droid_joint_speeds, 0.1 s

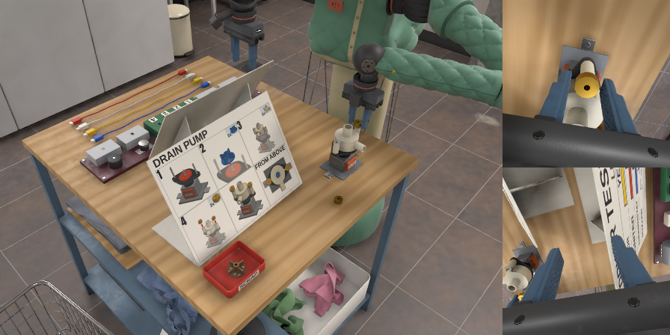R joints 117 31 -105 103 -68 85 -102, 734 -38 331, 0 0 -100, -18 -98 0, 55. L joints 73 63 -72 133 86 -97 -119, 560 258 142, 0 0 -100, 15 99 0, 34. Torso joints 696. Base. Camera 1681 646 948, -62 -43 -65, -57 82 0

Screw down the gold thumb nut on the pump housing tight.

[0.00, 0.00, 0.00, 0.00, 0.00, 0.00, 0.00, 0.50, -0.05, 0.00, 0.05, 0.00, -0.01, 0.00, 2.07, 0.70, 0.003, 0.000, 0.000, 0.00]
